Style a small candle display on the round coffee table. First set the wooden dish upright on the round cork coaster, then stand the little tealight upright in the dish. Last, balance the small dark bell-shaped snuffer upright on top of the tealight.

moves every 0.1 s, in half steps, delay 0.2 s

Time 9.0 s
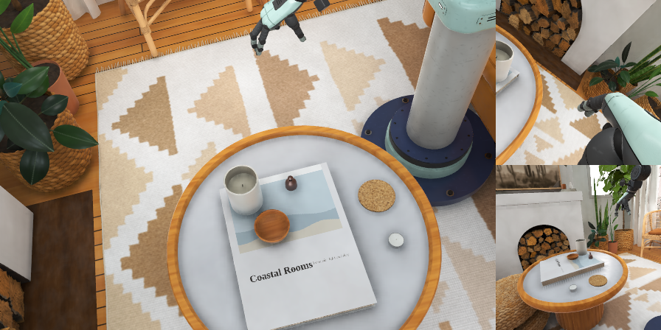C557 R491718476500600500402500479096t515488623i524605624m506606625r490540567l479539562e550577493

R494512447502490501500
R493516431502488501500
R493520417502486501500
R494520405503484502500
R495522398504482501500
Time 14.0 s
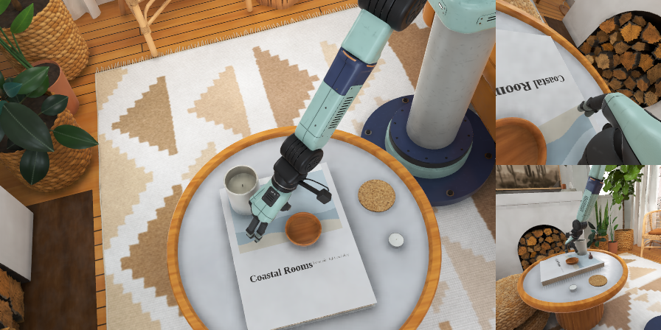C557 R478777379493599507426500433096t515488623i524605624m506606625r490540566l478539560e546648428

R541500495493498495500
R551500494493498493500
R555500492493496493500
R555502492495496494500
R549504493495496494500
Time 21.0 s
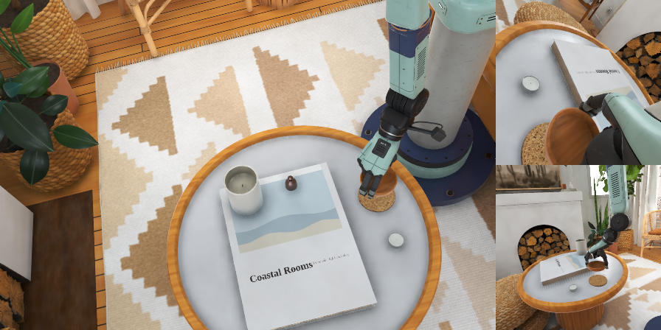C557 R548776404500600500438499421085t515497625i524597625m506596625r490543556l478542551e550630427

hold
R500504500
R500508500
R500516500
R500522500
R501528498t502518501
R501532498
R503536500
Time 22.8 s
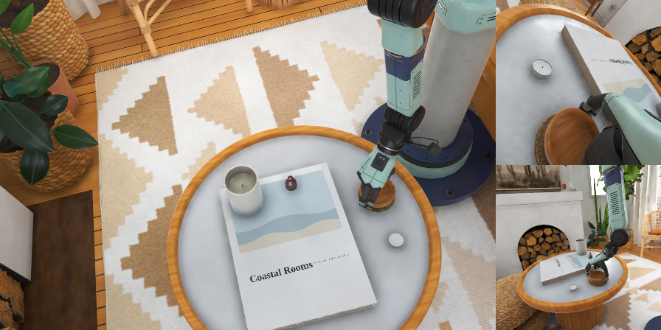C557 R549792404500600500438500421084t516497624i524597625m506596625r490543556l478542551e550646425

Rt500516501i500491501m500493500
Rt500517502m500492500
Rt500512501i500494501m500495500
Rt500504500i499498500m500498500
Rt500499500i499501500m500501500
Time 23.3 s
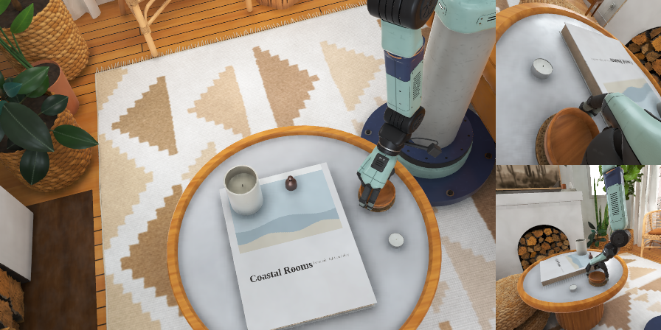C557 R549792404500600500438499421084t516497624i524597625m506596625r490543556l478542551e550647425

Rt500497500i499503500m500503500
Rt500495500i500501501m500505500
Rt500491499i500508499m500510500r500498504l500499504
Rm500508500r500499504l500499503
Rt500496499i500505499m500505500r500498507l501498506
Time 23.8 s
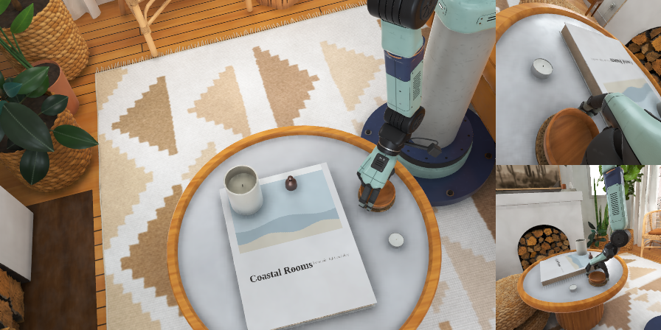C557 R549792404499600500438499421093t515493624i523600625m506600625r490543556l478542551e550646425

Rl500500503
Rr500500504l500500503
Rr500500502l500500502
Rt500501500r500500502
Rr500500502
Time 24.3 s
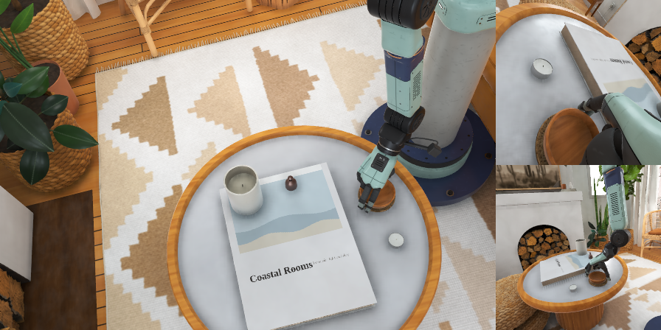C557 R549792404500600500438499421096t515487623i523606624m506607625r490541564l478540558e550646425

Rr500500502l501500501
hold
Rr500499501
Rl500499501
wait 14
R500496500
R500490500
R500478500
R498468499
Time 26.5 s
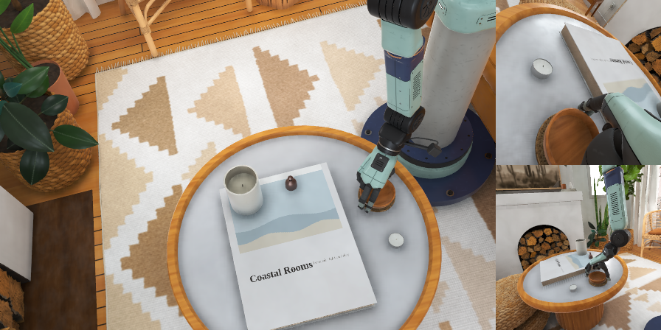C557 R549792404500600500438499421096t516488623i523606624m506607625r490540566l478539560e550646425

R500456497
R502450494t499504502i500495502m500495500
R506446482t499508503i500498501m500497500r500500499
R510450468t500510502i500496501m500496500r500501500
R512464449t500507501i500496501m500495500
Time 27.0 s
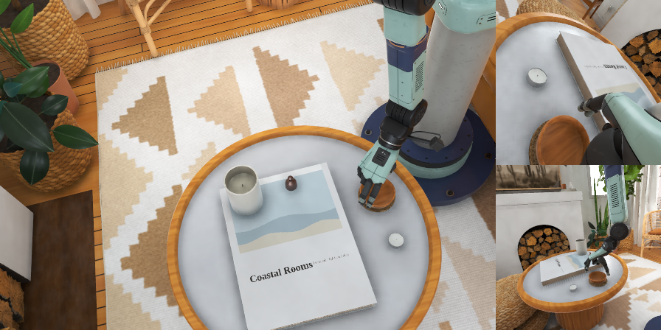C557 R549783403499600500438499421096t515491624i523603625m506604625r490540566l478539560e551637425

R515480434t500509500i500491500m500490500
R516494423i501493499m500488500
R518498420m500488500
R520500421i501493499m500488500
R519500422t500488498i500489500m500495500
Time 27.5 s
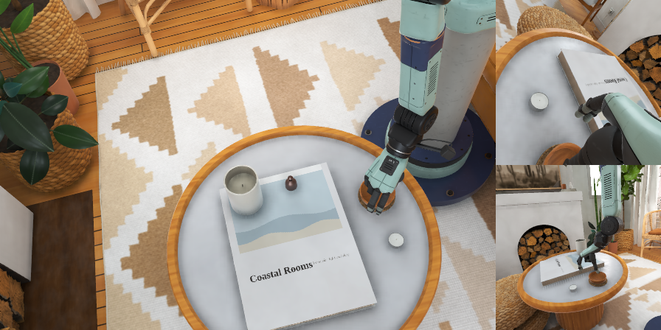C557 R552778390500600500438500422073t515504627i524592626m506591625r490541566l478539560e559632421

R518500424t500488499i500495500m501495500
R515504427i500495500m501497500
R514512439t500503500i500501500m500499500
R509524453t500511501i500497500m500497499r500500498l501500498
R507532470t500509500m500499500r500499500l501500500
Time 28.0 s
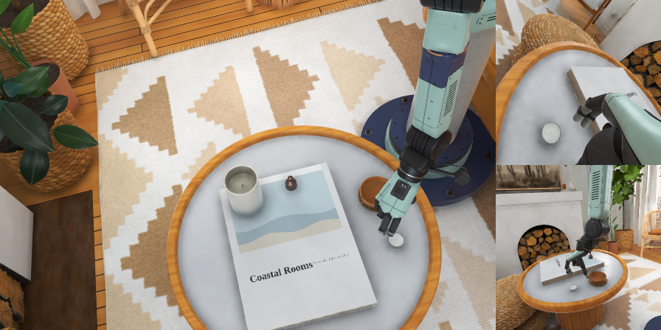C557 R556779374500600500438500421075t515493625i524583626m507582626r490541566l478539560e569633414

R503536485t500509499
R501530496t500507499r500500501l500500501
R500522500t500509500
Rt500504500i500497499m500497499r500500499
R500506500t500504500i500500499m499500500r501500500
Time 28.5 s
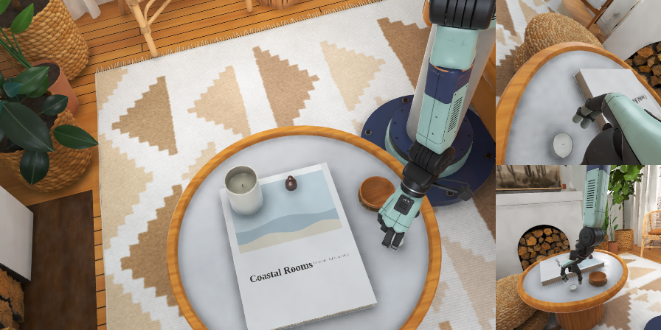C557 R557785370500600500438500421059t515508624i524581626m507582625r490540566l479539560e571640412

Rt500504500i500498500m500498500r500500499
Rt500502500i500502501m500501501r500500501
Rm500501500
hold
R500504500
R499510502
R499520502r500500499
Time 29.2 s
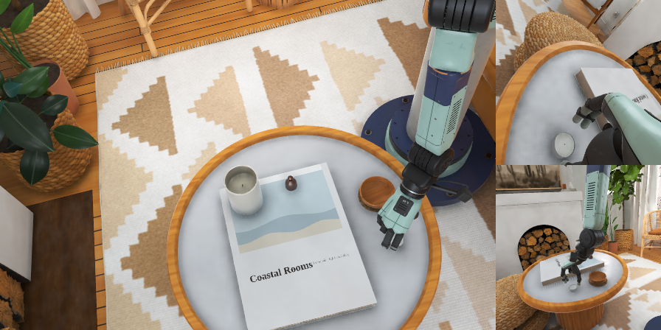C557 R557786370500600500438500421054t515513625i524581626m506581625r490540567l479539560e571641412

R498526499
R498530499
R500530500
R500526500
R501522498
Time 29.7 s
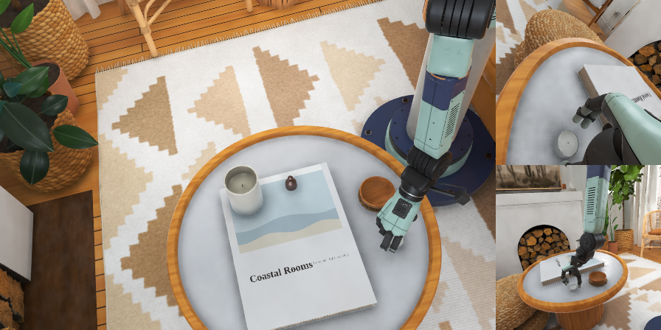C557 R557791370500600500438500421054t515512625i524581626m506581625r490540566l479539560e570646412

hold
hold
hold
hold
Rt500512500i500488500m500488500
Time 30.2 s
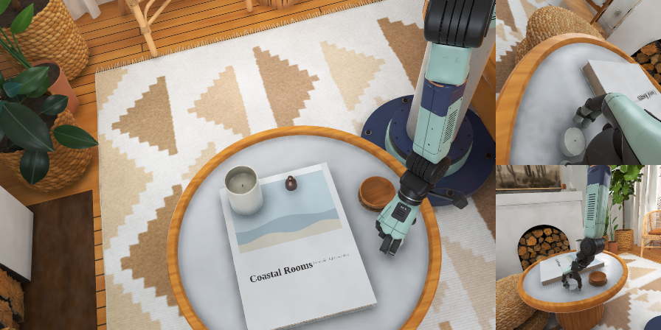C557 R557794370500600500438499421054t515512625i524581626m506581625r490540566l479539560e570649412

hold
Rt500511500i500489500m500489500
Rt500504499i500497499m500498499
Rt500507498i499496499m500497499r500501498l500501498
Rt501511497i499495498m500496498r500500497l501500497
Rl501501497
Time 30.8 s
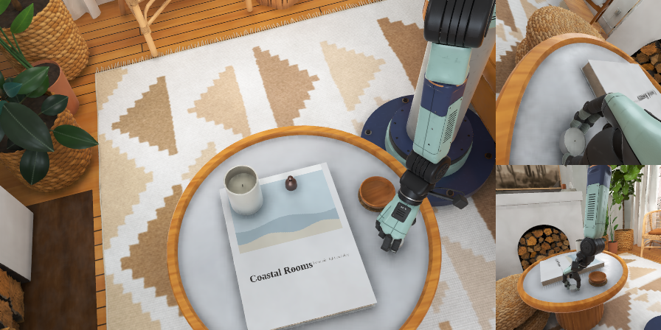C557 R557794370500600500438499421034t515522624i524571625m506571625r490540565l479539559e570649412

Rt501510498i499493499m500494499r500500497l501501497
Rr500500497l501500498
Rl500500498
Rr500500497l500500498
hold
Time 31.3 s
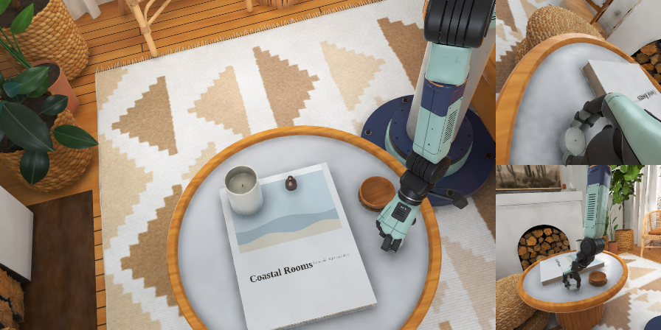C557 R557794370500600500438499421032t515523624i524570626m506570625r490540560l479540554e570649412

R500498500r500501497l500501498
R499494502
R497486500
R497476500r499501498l500501498
R500464500
R500454500
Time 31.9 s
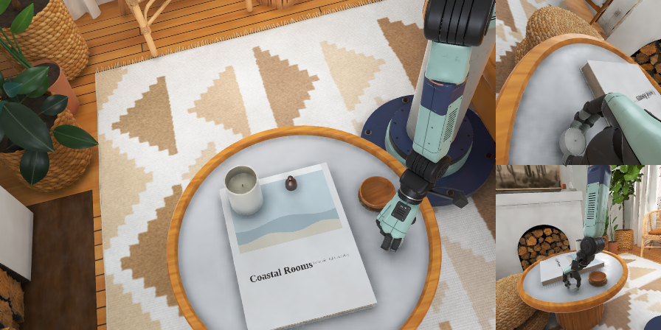C557 R556792370500600500438499421032t515523624i524570626m506570625r490541557l479541552e570647412

R500448507m500495498r500502499
R496446517
R492454536
R489470553
R486484568
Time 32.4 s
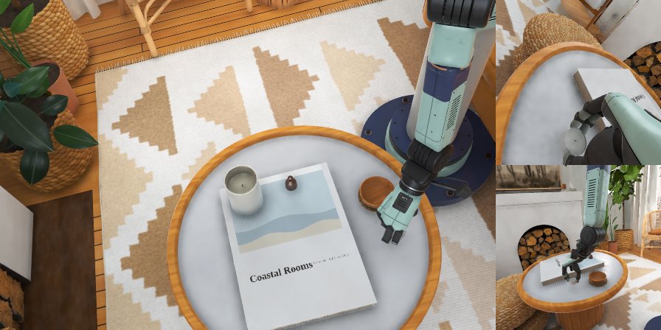C557 R556782372499600499438499421032t515523624i524570626m506570625r490543556l478542551e569636413

R484494574
R484498577
R485500576
R485500573
R484500570
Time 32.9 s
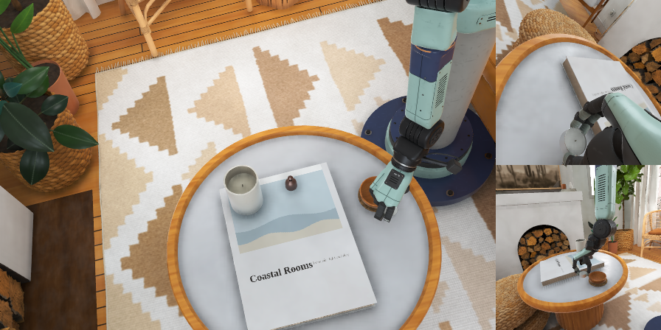C557 R553779388499600500438499421032t515523624i524570626m506570625r490543556l478542551e560633419

R485504566
R487506560
R491514547
R494522533
R497526518
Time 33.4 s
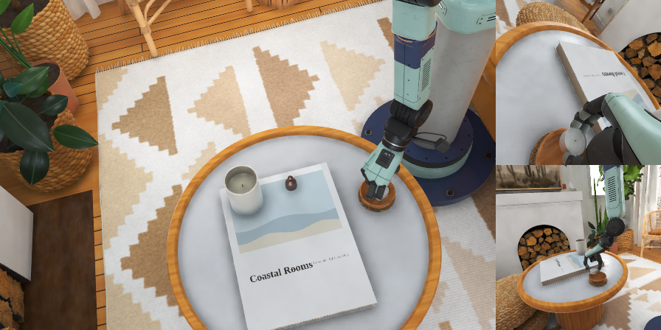C557 R549780401499600500438499421032t515523624i524570626m506570625r490543556l478542551e552634425

R497522508
R498514503
hold
R500502500
hold
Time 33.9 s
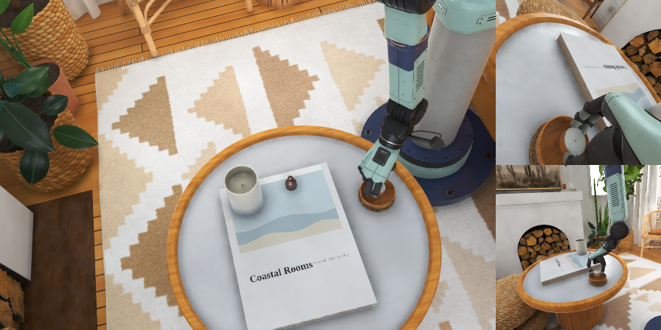C557 R549784404500600500438500421032t515523624i524570626m506570625r490543556l478542551e550639425

hold
R500502500
R500506500
R498510499
R498514499t499510498
R501518498
R501520498
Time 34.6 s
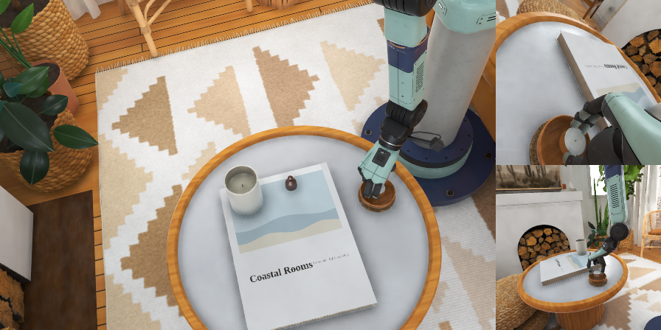C557 R549786403499600500438499421032t515523624i524570626m506570625r490543556l478542551e550640425

R501520498
R498518499
R500514500
R500510500t502510498i500495498
hold
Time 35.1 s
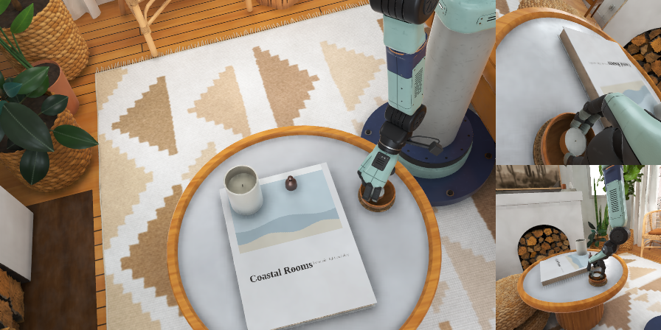C557 R549790403500600500438500421032t514523624i524569626m506570625r490543556l478542551e550644425

hold
hold
Rt500508499i499496500m500497499
Rt500503500i500499500m500499500
Rt500499500i500501500m500501500
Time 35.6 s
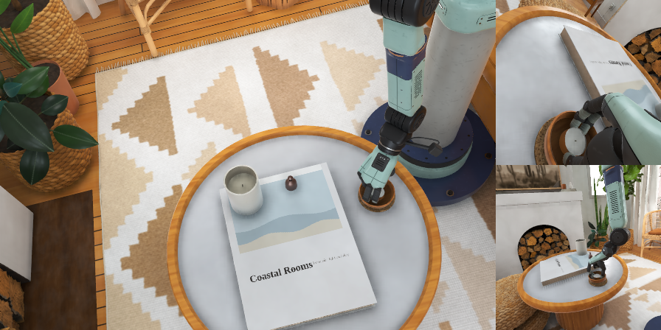C557 R549790403499600500438499421032t515523624i524570625m506570625r490543556l478542551e550645425

Rt500497500i500503500m500503500
Rt500497500i500504500m500504500
hold
Rm500503500
hold
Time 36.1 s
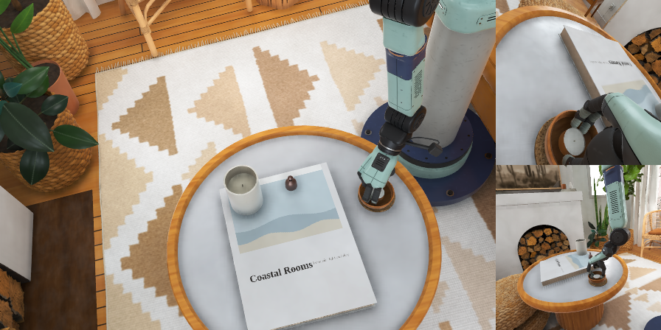C557 R549790403499600500438499421039t515519624i524574625m506573625r490543556l478542551e550645425

Rm500502500
hold
Rt500499500
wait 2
R500498500t500498500
R500494500m500502501
R500484500
R500474500m499500500
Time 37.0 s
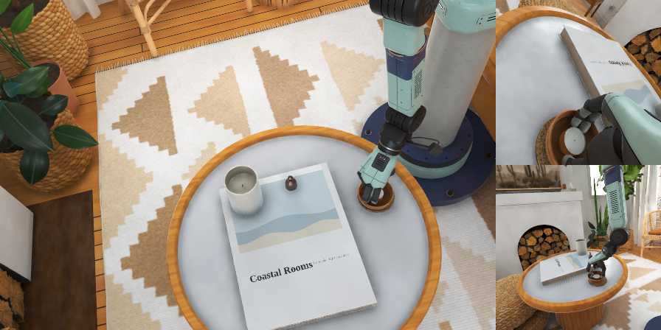C557 R549790403499600500438499421041t515519624i524574625m506575625r490543556l478542551e550644425

R502464501t501500500m500499500r500499501l500500501
R502456501r500498504l500499504
R500446500i500501500l501497504
R499440502r500498506l500499504
R496436502r500500504
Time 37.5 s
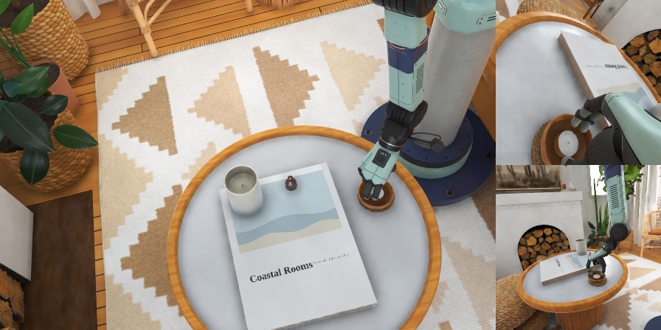C557 R549784403499600500438499421042t515518624i524574625m506575625r490542558l478541553e551637425

R489436502i499501500m500501500r500500504l500500502
R473438503r500501503
R454446506t500499500i500502500m500502500r500500502l500500502
R434460509i500501500r500500502l500500502
R421476515t500498500i500502500m500502500
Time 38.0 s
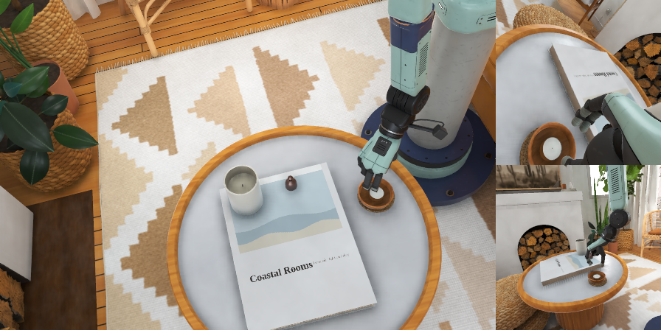C557 R546770404499600500438499421043t515518624i523576625m506576626r490541564l478540557e550623430

R415490513r500499501
R411498510t500498500i500502500l501500501
R410502509m500501500
R409502511t500498500m500501500
R409500514i500501500l500499501
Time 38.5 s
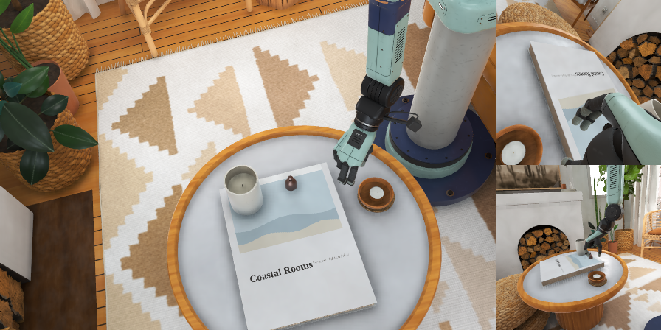C557 R530766406500600500438500421047t515516624i524578625m506578626r490540566l478540559e542620440

R412500513
R416498514
R419498513
R421498510
R424502510
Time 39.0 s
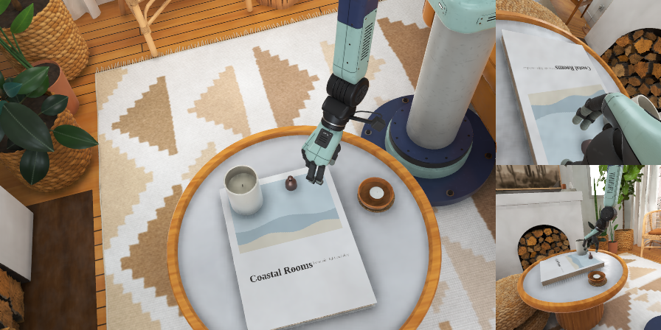C557 R511766409500600500438500421050t515514624i524579625m506579626r490540566l478539560e533622451

R427506509
R434510509
R447516506
R462524505
R479530502
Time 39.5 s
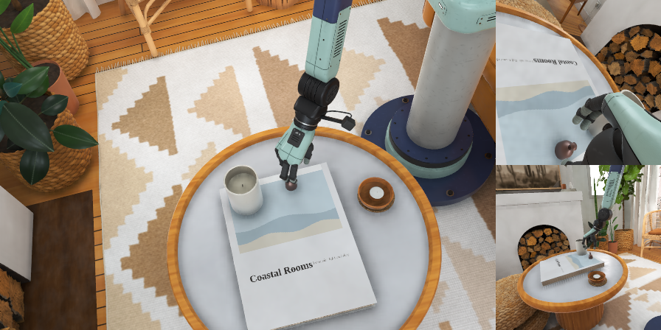C557 R495767411500600500438500421050t515514624i524579625m506579626r490540566l478539560e527626461

R489530502
R497524500
R499516502
hold
R500504500
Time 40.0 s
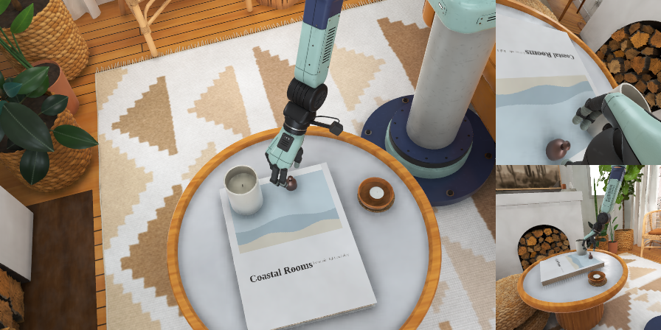C557 R491773411500600500438500421050t515514624i524579625m506579626r490540566l478539560e524632463

hold
hold
R500502500
R500506500
R500514500
R502520501
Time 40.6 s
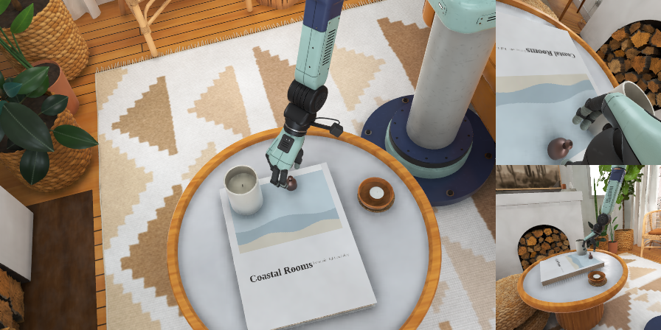C557 R491774411500600500438500421050t515514624i524579625m506579626r490540566l478539560e524633462

R502528501
R502532501
R500534500
R500534500
R500530500
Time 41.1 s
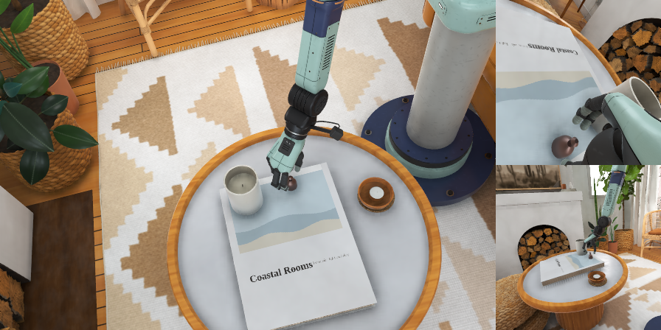C557 R491779411500600500438500421050t515514624i524579625m506579626r490540566l478539560e524638462

R500526500
R500520500
R500516500
hold
hold
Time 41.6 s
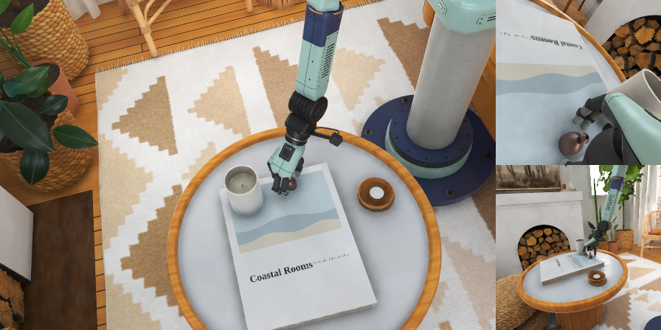C557 R491785411500600500438500421050t515514624i524579625m506579626r490540566l478539560e523643461

hold
hold
Rt500512500i500488500m500488500
hold
Rt500512500i500488500m500488500
Rt500504500
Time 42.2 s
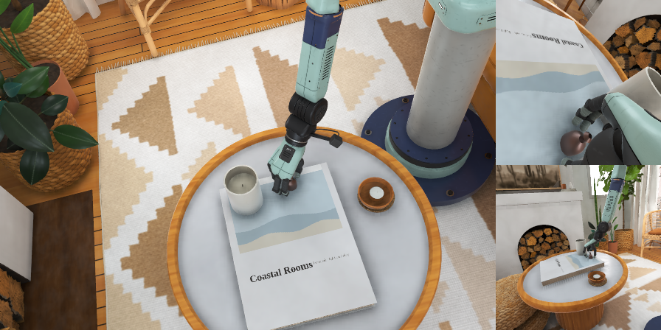C557 R491785411500600500438499421034t515522625i524571625m506570626r490540566l478539560e523644461

Rt500499500i499500500m500499499
Rt500504498i500499499m500497498r500500499l501501499
Rt500508498i500498499m500496498r500500497l501500497
Ri500497499
Rt500508499i500497500m500496499r500500497l501500497
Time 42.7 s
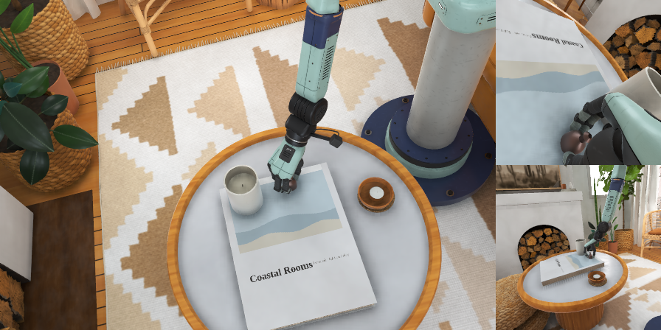C557 R491785411500600500438500421027t515525624i524567625m506567625r490540565l479539559e523644461

Rm500495499r500500497l501500497
Ri499496500
Ri499496499r500500497l500500498
Rt501508498r500500497l500500498
hold
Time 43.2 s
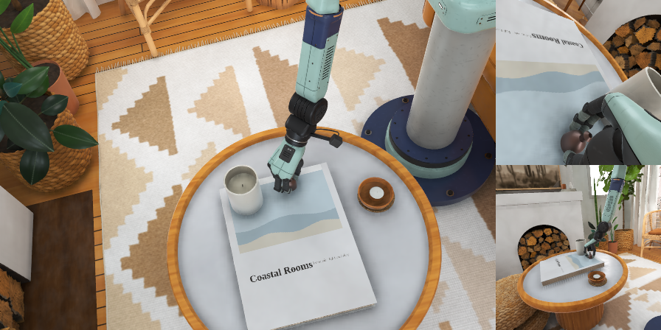C557 R491785411500600500438499421026t515525624i523566625m506567626r490540561l479539555e523644461

R500498500r500501498l500501498
R500494500
R500486500
R500478500r499501499l500501499
R500466500
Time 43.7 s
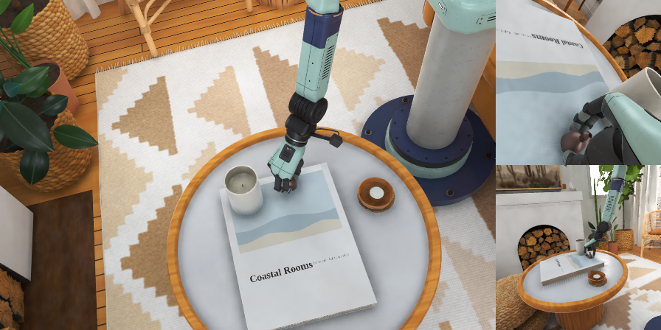C557 R491785411500600500438499421026t515526624i523566625m506566626r491541558l479540552e523643461

R500456500
R506448499r500501499l500501499
R518446498
R536454494
R556466491
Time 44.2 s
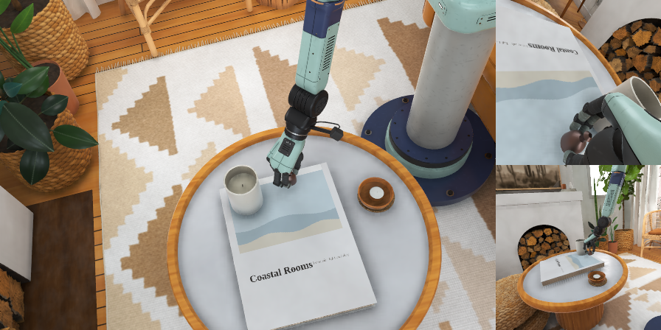C557 R492777411499600500438499421026t515526624i523566625m506566626r490542557l478541551e524636462

R571480487
R584490486
R588496487
R591500486
R588502487
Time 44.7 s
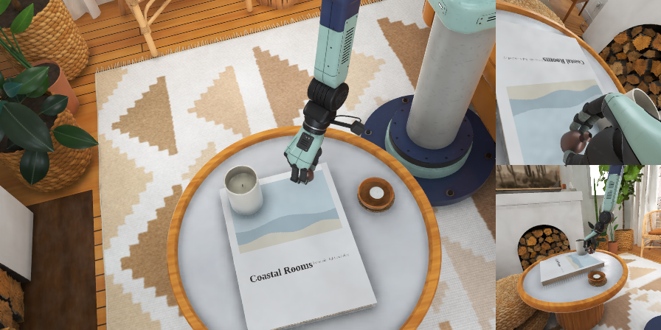C557 R507771409499600500438499421026t515526624i523566625m506566626r490542556l478542551e531626452

R591504486
R591504486
R590504488
R585502487
R583502488
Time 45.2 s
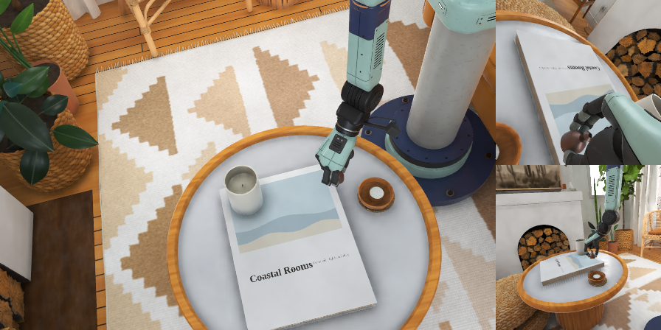C557 R526771406499600500438499421026t515526624i523566625m506566626r490542556l478542551e540625440

R577502489
R573502491e540502457
R567504492e537504462
R560508491e533510464
R546516494e521518474
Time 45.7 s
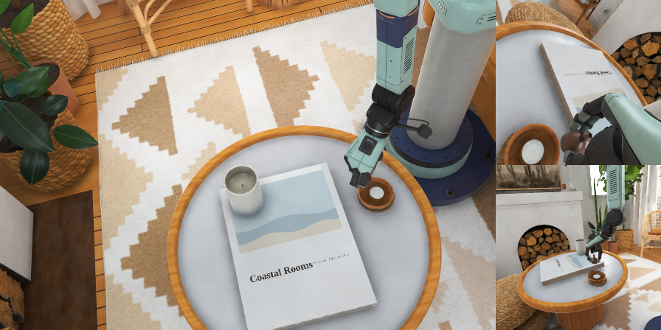C557 R543772404499600500438499422026t515526624i523566625m506566626r490542556l478542551e548625431

R528524495e511526481
R512526497e503526490
R504522498e499522494
R501514498e500514497
Re498506499
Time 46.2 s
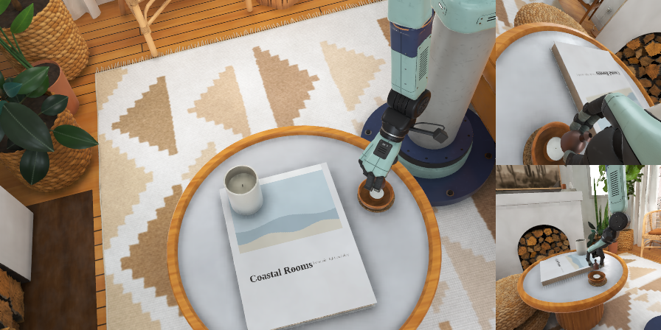C557 R549776403500600500438500422026t516526624i523566625m506566626r490542556l478542551e551630427

R500502500
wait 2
R500504500
R500508500
R498514499
R500520500
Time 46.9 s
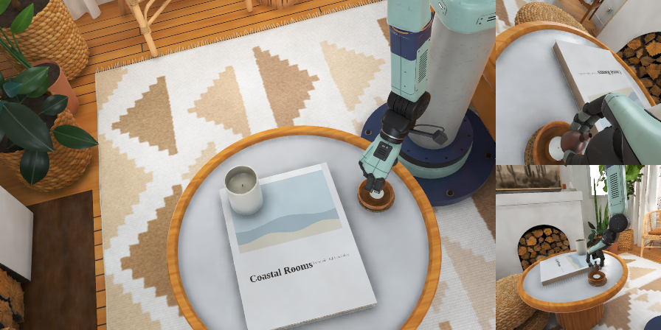C557 R549777403500600500438500421026t516526624i523566625m506566626r490542556l478542551e551632426

R500526500
R500528500
R500528500
R497524500
R499520502
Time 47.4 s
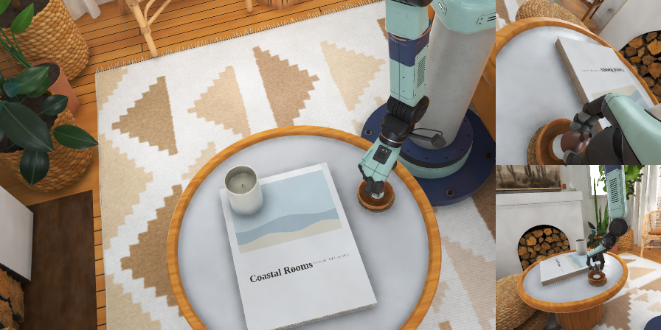C557 R549782403500600500438500421026t516526624i523566625m506566626r490542556l478542551e550637426

R497514500
hold
R500502500
hold
hold
